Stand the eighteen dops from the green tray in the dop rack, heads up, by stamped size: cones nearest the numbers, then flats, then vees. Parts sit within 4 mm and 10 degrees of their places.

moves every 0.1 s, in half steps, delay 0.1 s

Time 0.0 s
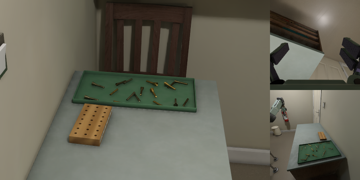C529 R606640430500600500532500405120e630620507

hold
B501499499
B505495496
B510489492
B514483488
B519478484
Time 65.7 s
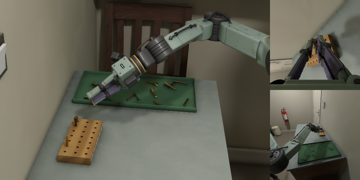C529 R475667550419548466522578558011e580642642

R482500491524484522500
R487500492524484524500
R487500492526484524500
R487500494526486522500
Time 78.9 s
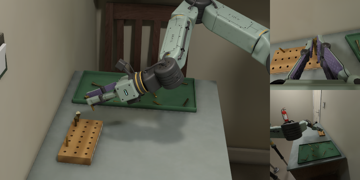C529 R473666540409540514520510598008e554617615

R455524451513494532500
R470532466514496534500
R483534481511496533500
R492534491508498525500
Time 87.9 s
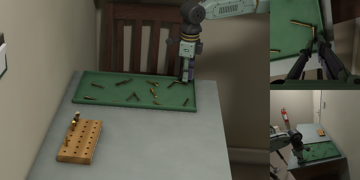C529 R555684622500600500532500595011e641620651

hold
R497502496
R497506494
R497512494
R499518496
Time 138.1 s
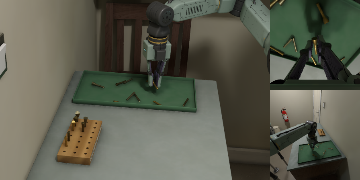C529 R524676602494600501596505529011e604618649

R478464475511492529500
R476478476511484529500
R475482474510478527500
R473486474512478524500
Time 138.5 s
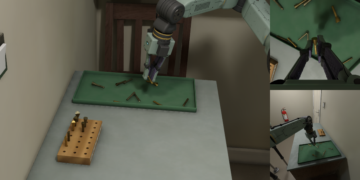C529 R519670596473596507589522540011e605616649

R473488474514478524500e497490496
R471492470514478524500
R468494467514478526500
R466496467512478526500
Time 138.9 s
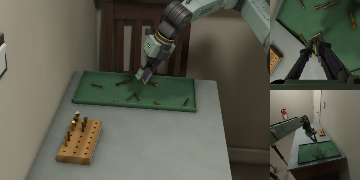C529 R512668590455589512576531556011e602614648

R466496465512478526500
R468496463512478524500
R465496459514476524500
R463496458512476526500
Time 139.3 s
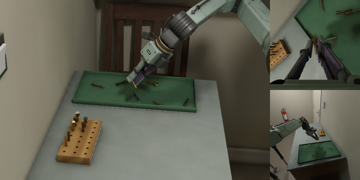C529 R504667582437577511559538572011e598616647

R462498454510476527500e475510494
R462498454508476527500
R462496454508476525500
R464496455508476525500
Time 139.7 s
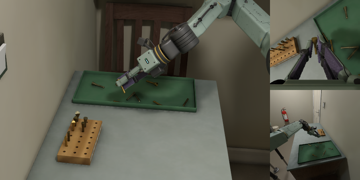C529 R496667572423563504538541583011e592619646

R462496454507474527500
R462498456504474526500
R462500456504474526500
R462500456502474526500
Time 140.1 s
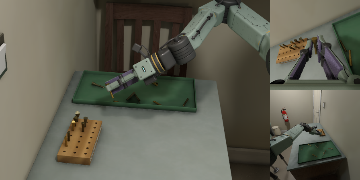C529 R488666562413548490513542590011e587627645

R462498456502474526500
R465496457502474526500
R467498459504474526500
R468504463505476528500
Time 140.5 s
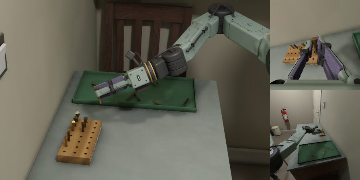C529 R480665552409531474487539591011e584638644

R470512468507478529500
R475518474511480529500
R481520481514484526500
R488520488522488521500
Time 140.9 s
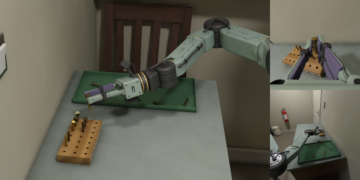C529 R475669546409515462467527590011e583652643

R493520493527494516500
R497520496522496511500
R500522498511498504500
R502522502
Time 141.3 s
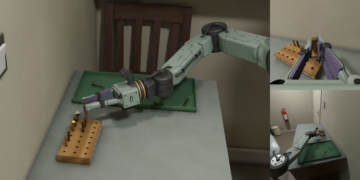C529 R474673545409513461462510592011e582653642

R500520502
R500514502
R500510500
hold
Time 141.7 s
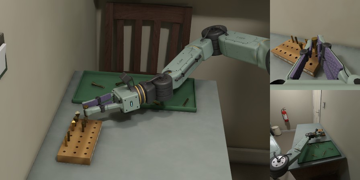C529 R474676545409513461462510592011e583656642

hold
hold
R500504500
R500506500
R500506500
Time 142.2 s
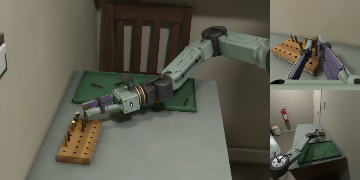C529 R474677545409513461462510592011e583657642

hold
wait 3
R498500498
hold
hold
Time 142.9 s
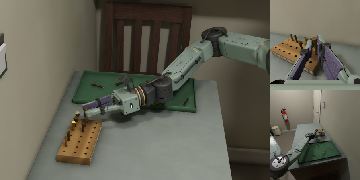C529 R474678545409513461462510592011e582657641

hold
R500504502
R500508502
hold
R500502500
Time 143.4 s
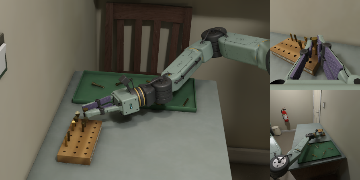C529 R474679545409513461462511592011e583658641

hold
hold
R500504498
R499508496
hold
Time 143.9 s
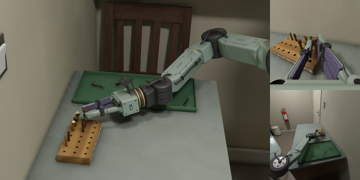C529 R473680545409513461462510592011e583659641

hold
R502500500
hold
hold
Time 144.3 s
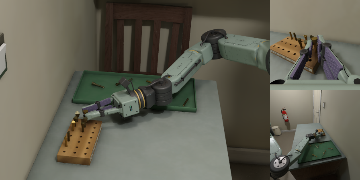C529 R474680545409513461462510592011e583659641

hold
R500500500500500500514
R498500500500500500509
hold
hold
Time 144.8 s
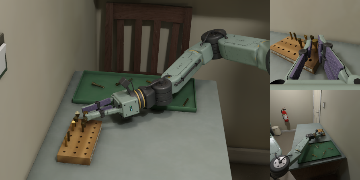C529 R473680545409513461462510592020e583659641

hold
hold
hold
hold
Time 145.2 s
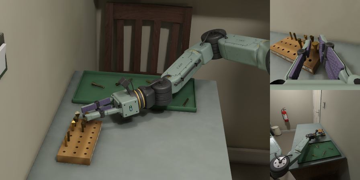C529 R473680545409513461462510592020e583659641

R507498503
R517496505
R522484509
R519468507
R513466504
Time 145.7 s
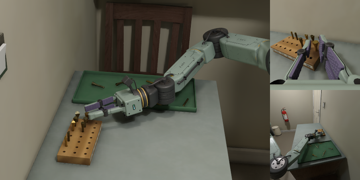C529 R477677546409513461462510592020e585656643

R506482501
hold
R500500500
hold
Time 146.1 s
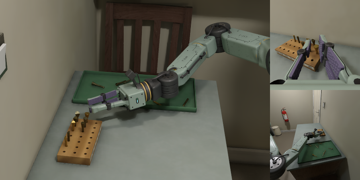C529 R478674546409513461462510592020e586654644

R500496500504502499500
R500488500509506494500
R500482502514510488500
R499478508517514479500
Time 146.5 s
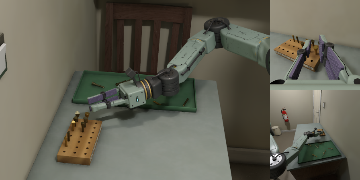C529 R478672547408520465466506594020e582643643

R499478516516520475500
R498480527514522473500
R496484537514524471500
R494488548514524471500e497402470
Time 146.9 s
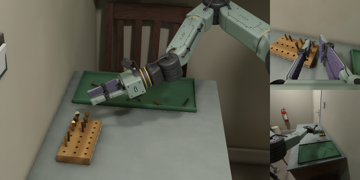C529 R478668553410540483482501598020e577617637

R495494554512522472500e503446483
R494498562512522472500e503482495
R495500566509522470500e503504504
R494502572505522469500e503510506
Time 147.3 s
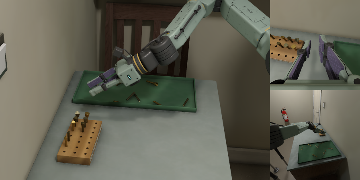C529 R477667565419559501498495600020e578611636

R494504572503520467500e504496501
R494504572501518467500e500506502
R491504570496516466500e494518503
R491504566494516466500e491510497
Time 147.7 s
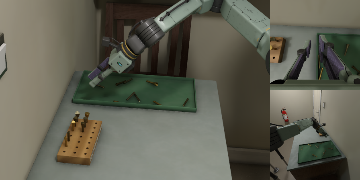C529 R475668581437577511510494599020e579613637

R492502562493516467500
R494500564491516467500
R496502563491514467500
R498506561491514467500
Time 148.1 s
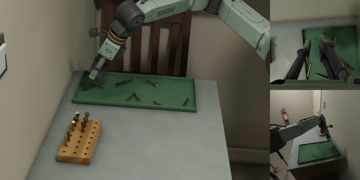C529 R474668595460591511520497598020e576614635

R497508557489514467500
R495512556489516467500e466508479
R495516545489516469500e461508472
R496522539489518469500e456516469
